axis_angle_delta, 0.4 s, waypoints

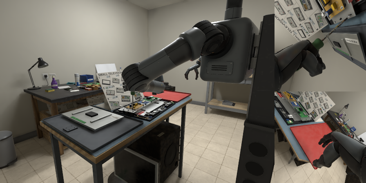R 447 -535 184, 0 1 -100, 86 51 0, 63, tips 16 7 123, 27 86 125, 6 86 125, -16 86 121. L 536 239 189, 22 97 -14, -94 25 23, 0, tips 24 -35 94, 25 -42 69, 6 -38 67, -14 -46 59. Base. Camera -131 809 370, 67 -71 -22, -73 -69 -1

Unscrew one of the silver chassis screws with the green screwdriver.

right position: -0.1 0.0 0.0; rotation: -0.49 -0.74 0.46 0.7; gripper: 6.2; thumb: 0.0 0.1 0.0; index: 0.0 -0.1 0.0; middle: 0.0 0.1 0.0; ring: 0.0 0.0 0.0
left position: 0.3 0.0 0.8; rotation: -0.16 0.94 -0.29 0.2; thumb: -0.1 -0.1 0.0; index: 0.0 0.1 -0.2; middle: 0.0 -0.2 -0.7; ring: 0.0 0.5 -0.4
base: 0.0 0.0 -0.1
